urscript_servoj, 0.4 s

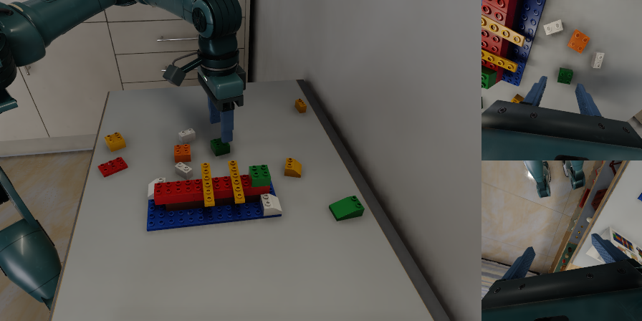R joints 114 17 -68 94 -63 115 -92, 350 -34 285, 0 0 -100, 0 100 0, 110. L joints 64 110 -62 112 99 -90 73, 272 527 76, 0 1 -100, -94 35 0, 56. Torso joints 258. Base. Camera 691 183 463, -54 52 -66, 68 73 2
servoj([1.9824, 0.2951, -1.1873, 1.6458, -1.0950, 2.0044, -1.6047]) # right
rq_move(0) # right
servoj([1.1212, 1.9258, -1.0799, 1.9514, 1.7305, -1.5753, 1.2823]) # left
rq_move(124) # left
set_torso([0.258])
set_base([0.000, 0.000, 0.0000])

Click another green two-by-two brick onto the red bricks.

servoj([1.9832, 0.2951, -1.1870, 1.6448, -1.0945, 2.0052, -1.6052]) # right
servoj([1.1156, 1.9481, -1.1095, 1.9613, 1.7316, -1.5408, 1.2864]) # left
set_base([0.000, 0.000, 0.0003])
